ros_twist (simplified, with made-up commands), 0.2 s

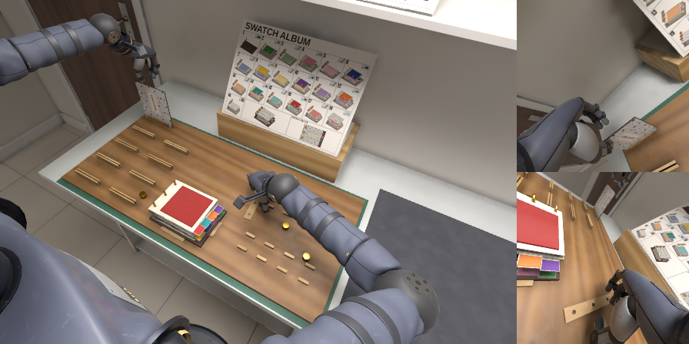R 542 -16 41, 6 4 -100, 62 78 7, 30, tips 16 16 107, 16 78 107, 6 44 74, -10 41 66, -21 39 59. L 680 484 213, 0 17 -98, -100 0 0, 26, tips 14 -27 124, 23 -67 125, 6 -67 126, -10 -40 66, -21 -39 60. Base. Camera 92 -241 748, 58 29 -76, 48 -87 3

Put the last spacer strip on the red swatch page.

right_twist: {linear: {x: -0.015, y: 0.006, z: -0.001}, angular: {x: -0.05, y: 0.06, z: 0.99}}
right_gripper: {position: 0.030}
right_thumb: {thumb_x: 0.000, thumb_y: 0.000, thumb_z: 0.000}
right_index: {index_x: 0.000, index_y: 0.000, index_z: 0.000}
right_middle: {middle_x: 0.000, middle_y: 0.000, middle_z: 0.000}
right_ring: {ring_x: 0.000, ring_y: 0.000, ring_z: 0.000}
right_little: {little_x: 0.000, little_y: 0.000, little_z: 0.000}
left_twist: {linear: {x: 0.000, y: 0.000, z: 0.000}, angular: {x: 0.00, y: 0.00, z: 0.00}}
left_gripper: {position: 0.026}
left_thumb: {thumb_x: 0.000, thumb_y: 0.000, thumb_z: 0.000}
left_index: {index_x: 0.000, index_y: 0.000, index_z: 0.000}
left_middle: {middle_x: 0.000, middle_y: 0.000, middle_z: 0.000}
left_ring: {ring_x: 0.000, ring_y: 0.000, ring_z: 0.000}
left_little: {little_x: 0.000, little_y: 0.000, little_z: 0.000}
cmd_vel: {linear: {x: 0.000, y: 0.000}, angular: {z: 0.00}}
